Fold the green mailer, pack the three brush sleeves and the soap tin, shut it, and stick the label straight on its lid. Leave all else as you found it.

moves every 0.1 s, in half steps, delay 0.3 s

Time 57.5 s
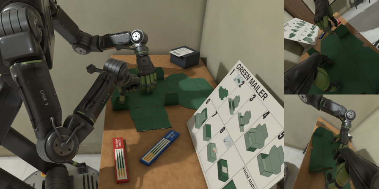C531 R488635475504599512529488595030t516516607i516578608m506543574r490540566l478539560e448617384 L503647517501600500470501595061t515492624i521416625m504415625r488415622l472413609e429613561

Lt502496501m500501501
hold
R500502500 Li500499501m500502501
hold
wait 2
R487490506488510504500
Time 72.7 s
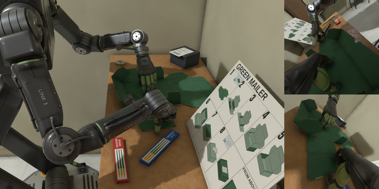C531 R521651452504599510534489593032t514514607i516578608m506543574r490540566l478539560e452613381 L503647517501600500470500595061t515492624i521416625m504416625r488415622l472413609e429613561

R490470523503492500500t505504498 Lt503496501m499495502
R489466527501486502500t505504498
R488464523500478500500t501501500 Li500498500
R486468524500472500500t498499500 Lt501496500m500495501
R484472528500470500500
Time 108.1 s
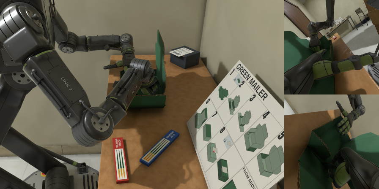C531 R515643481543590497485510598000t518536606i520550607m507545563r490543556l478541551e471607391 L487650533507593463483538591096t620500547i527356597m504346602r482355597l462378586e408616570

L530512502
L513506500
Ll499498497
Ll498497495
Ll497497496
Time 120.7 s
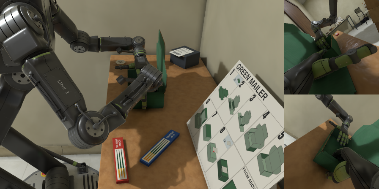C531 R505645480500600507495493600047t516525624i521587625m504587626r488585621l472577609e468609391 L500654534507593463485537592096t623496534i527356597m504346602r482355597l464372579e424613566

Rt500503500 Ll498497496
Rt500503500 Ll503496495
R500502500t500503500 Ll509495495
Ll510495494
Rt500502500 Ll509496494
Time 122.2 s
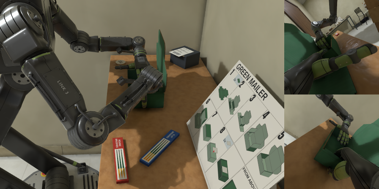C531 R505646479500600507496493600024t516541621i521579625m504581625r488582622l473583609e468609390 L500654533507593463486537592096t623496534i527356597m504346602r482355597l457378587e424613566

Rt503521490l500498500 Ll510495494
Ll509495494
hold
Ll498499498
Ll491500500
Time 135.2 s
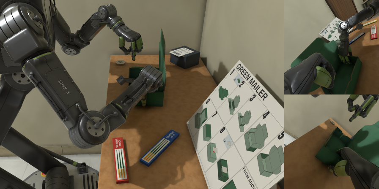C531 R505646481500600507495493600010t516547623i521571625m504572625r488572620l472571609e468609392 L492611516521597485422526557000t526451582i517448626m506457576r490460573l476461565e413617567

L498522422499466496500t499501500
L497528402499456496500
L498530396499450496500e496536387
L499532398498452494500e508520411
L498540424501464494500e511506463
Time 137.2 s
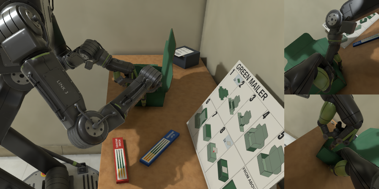C531 R505646480500600507496493600005t515548623i521569624m504569624r488571621l473569609e468609392 L492630484534594495407534510000t521456580i517452625m506457575r490460566l477461560e409627542

Rt502509496
Rt502506498i500497500r500499500
Rt502505498i500498500m499500500 L501538504
Rt501504498
Ri500499500
Rm500501501
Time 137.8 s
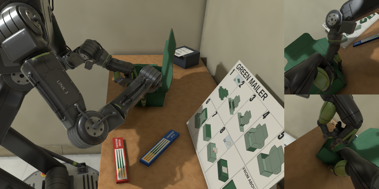C531 R505646480500600507496493600006t515548623i521569625m504569624r488568621l473569609e468609392 L492630484534594495407535510000t521456580i517452625m506457575r490460566l477461560e409627542

Rt502505499
hold
L503538507
L507538515505502509500
L508540509505504509500
Rr500499500 L505542496
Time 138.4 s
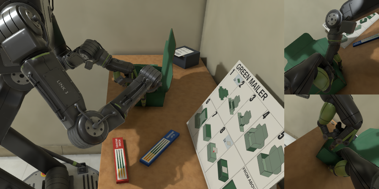C531 R505646481500600507496493600008t515547623i521569625m504570625r488568621l473569609e468609392 L492630484534594495407534510000t521456580i517452625m506457575r490460566l477461560e409627542

L502542499503500507500i499496501
L502542512
Rr500499500 L503542510
L502542496
L502542499
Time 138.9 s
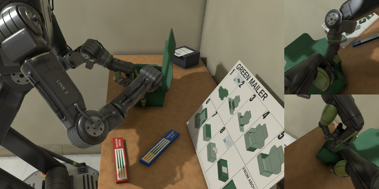C531 R504646480500600507496493600008t515547624i521569625m504570625r488568621l473569609e468609392 L493630484534594495407534512000t521456580i518454624m506457575r490460566l477461560e410627543

Rt501506498 L500542513
L502540512i499494502
L502540496
Rr500498499 L503540500i499493502
L503542513
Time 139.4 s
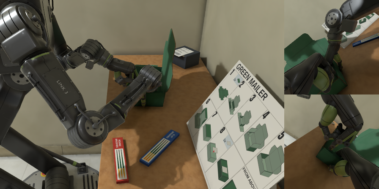C531 R504646480500600507495493600007t515547624i521569625m504570625r488568622l473569609e468609392 L493630485534594495407534512000t521457580i518455623m506457575r490460566l477461560e410627544

Rr500499500
L503542503i498490502
L503540500i498489502
Li498488503
Rr500498499 Li498490502
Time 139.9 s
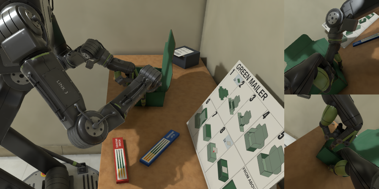C531 R504646481500600507495493600007t515547624i521569625m504570625r488568621l473569609e468609392 L493630485534594494407534512000t521457580i518455624m506457575r490460566l477461560e410627544

Li498490502
Ri500498500 Li498489502
Rr500499500 L506540508
L507538512i498488503
L508538506
L507538497i498487503
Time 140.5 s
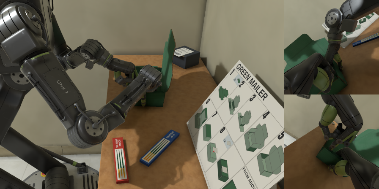C531 R504646481500600507495493600007t515547624i521569625m504570625r487567621l473569609e468609392 L492630484534594495407534512000t521457580i518454624m506457575r490460566l477461560e410627543

L506540501
L506540513i497485503
Rm500499500 L506540511
Rr500498499 L506540495
L506540501
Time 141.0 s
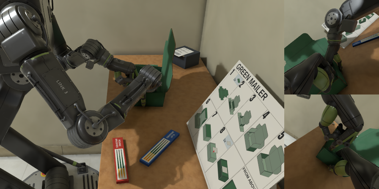C531 R504646480500600507495493600007t515547624i521568625m504570625r487567622l473569609e468609392 L493630484534594494407534512000t521457580i518455623m506457575r490460566l477461560e410627543

Rr500499500 L506540513
L506540513
Ri500498499 L506538498
L506538501
L506538513
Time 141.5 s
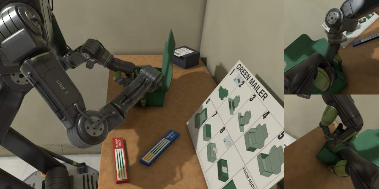C531 R504646481500600507495493600007t515547624i521569625m504569625r487568622l473569609e468609392 L493630485533594494407534512000t521457580i518455624m506457575r490460566l477461560e410627543

Rr500498500 L504538512e494498515
Rr500498499 L505538496
L506538501i497485503
L506538513
L506538513
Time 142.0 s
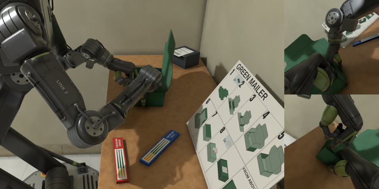C531 R504646481500600507495493600007t515547624i521569625m504569625r487567622l473569609e468609392 L493630485533594495407534512000t521457580i518454624m506457575r490460566l477461560e410627544

L505540503
L506540501
hold
Rr501499500
hold
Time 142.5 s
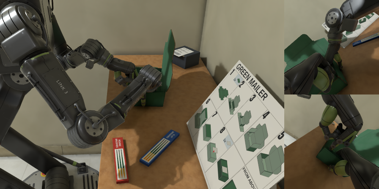C531 R504646481500600507495493600007t515547624i521569625m504569625r487567621l473569609e468609392 L493630485534594494407534512000t521457580i517454624m506457575r490460566l477461560e410627544

hold
L506538508
L509536511
L509536505
L508538494i497484503
L507538499
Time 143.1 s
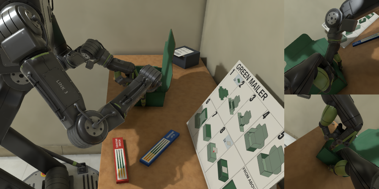C531 R504646481500600507495493600007t515547624i521569625m504569625r488568622l473569609e468609392 L493630485533594494407534512000t521457580i517454624m506457575r490460566l477461560e410627544

L507538515
Rt502507498 L507538515
Rt502506498 L506538498
L507538499
L506538513
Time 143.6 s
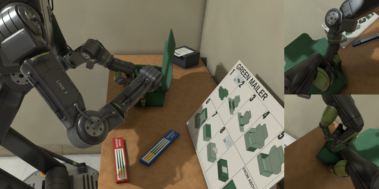C531 R504646480500600507496493600007t515547624i521568625m504569625r488567622l473569609e468609392 L493630484533594495407534512000t521457580i518455624m506457575r490460566l477461560e410627544

L507538512
L507538497
L507538499
L507538512
L506538511
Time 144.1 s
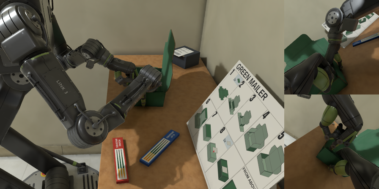C531 R504646481500600507496493600007t515547624i521569625m504569625r488568622l473569609e468609392 L493630485533594494407534512000t521457580i518454624m506457575r490460566l477461560e410627544

L506538495
L506538498
L506538513
Rt502507498i500499500
L507538505
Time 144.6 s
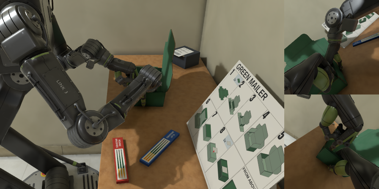C531 R504646481500600507496493600007t515547624i521568625m504569625r488567622l473569609e468609392 L493630484533594495407534512000t521457580i518454624m506457575r490460566l477461560e410627543

L507538499
hold
hold
Ri500498500
Rt502506498
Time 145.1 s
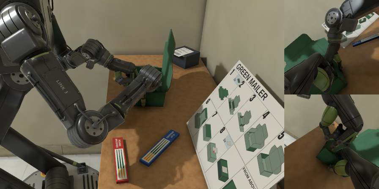C531 R504646481500600507496493600007t515547624i521569625m504569625r488568622l473569609e468609392 L493630484533594494407534512000t521457580i517454624m506457575r490460566l477461560e410627543

Rt501503499i500499500r500499500
Rt500499500i500501500r500501500
Rt500497500i500503500m500503500r500503500l500503500
Rt500496500i500505500m500505500r500505500l500505500
Rt500481500i500508500m500508500r500508500l500508500
Rt500479500i500504500m500503500r500503500l500503500
Rt500484500i500499500m500498500r500498500l500498500
Ri500494500m500494500
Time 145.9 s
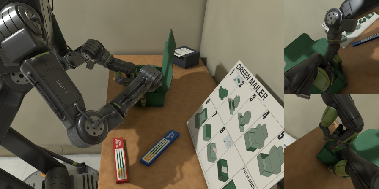C531 R504646481500600507495493600012t515544624i521571625m504572625r488570622l473572609e468609392 L493630484533594495407534512000t521457580i517454624m506457575r490460566l477461560e410627543

Rt500498500
hold
hold
hold
hold
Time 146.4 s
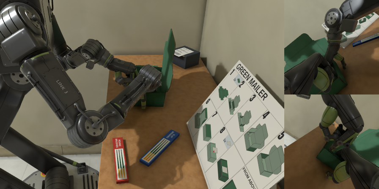C531 R504646481500600507495493600031t515525624i521571625m504571625r488571622l473572610e468609392 L493630484533594494407534512000t521457580i517454624m506457575r490460566l477461560e410627543

R507504499
R508504501
R508504501
hold
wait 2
L508536509
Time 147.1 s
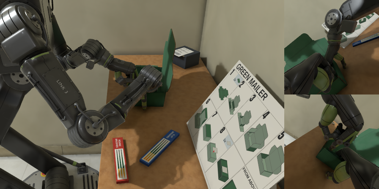C531 R505646481500600507495493600031t515524624i521570625m504570625r488571622l473572610e468609392 L493630484533594494407534512000t521456580i517454624m506457575r490460566l477461560e410627543

L509536511
L508536501
L508538494
L508538504
L507540518
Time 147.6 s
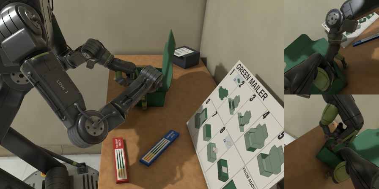C531 R505646481500600507495493600031t515524624i521570625m504570625r488571622l473572610e468609392 L493630485533594494407534512000t521456580i518454624m506457575r490460566l477461560e410627543

L507540512
L508540501e498500501
Le498500501
hold
hold
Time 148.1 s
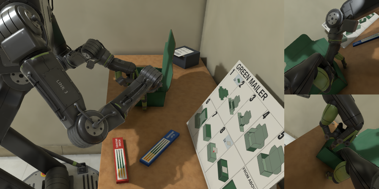C531 R505646481500600507496493600031t515524624i521570625m504570625r488571622l473572610e468609392 L493630485533594494407534512000t521456580i518454624m506457575r490460566l477461560e410627543

L507528505
L507516505
R503500500 L508502504
L505488503i498485503
L498470504
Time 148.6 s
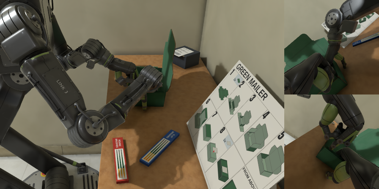C531 R505647481500600507495493600031t515524624i521570625m504570625r488571622l473572610e468609392 L493630484532594495406533512000t521456580i517453624m506457575r490460566l477461560e411627543

L491458505i500501500
L493472503i501508498
L496490501i501509498
Li501507498
L498498501
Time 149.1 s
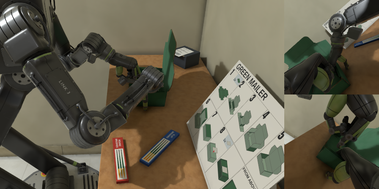C531 R506647481500600507496493600031t515524624i521570625m504570625r488571622l473572610e468609392 L494625485531595496406531512000t521456580i516443627m506457575r490460566l477461560e414627541

hold
hold
L497498503
hold
hold
hold
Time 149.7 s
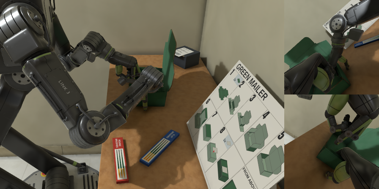C531 R506647481500600507496493600031t515524624i521570625m504570625r488571622l473572610e468609392 L494624485531595496406531512000t521456580i517453624m506457575r490460566l477461560e415626541

L490470503
L484442513500502500500e533488506
L490446552501510504500e536476553
L500468595503518510500e514466597
L504484623503522513500
L504492631502526512500
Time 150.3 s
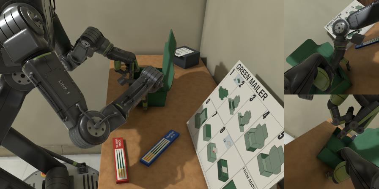C531 R506647481500600507496493600031t515524624i521570625m504570625r488571622l473572610e468609392 L492618486531595496406531513000t521456580i517453624m506457575r490460566l477461560e418625542

L499502629502530509500
L495510627502532509500
L491516626502534509500
L488520625503536507500e438434576
L488524625502536506500e449442554
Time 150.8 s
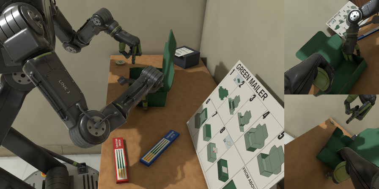C531 R506647481500600507496493600031t515524624i521570625m504570625r488571622l473572610e468609392 L493615518520598493409521534000t521456580i517453624m506457575r490460566l477461560e413613572

L489524620502536506500e468452539
L491520603503532503500
L492516579503524503500
L494508541503514503500
hold
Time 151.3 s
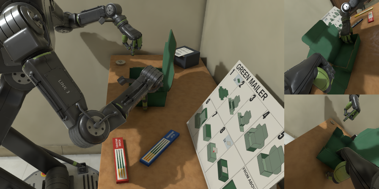C531 R506647481500600507496493600031t515524624i521570625m504570625r488571622l473572610e468609392 L490621552511599491423514563000t521456580i517453624m506457575r490460566l477461560e398596591

L497498497
hold
hold
hold
L499498496
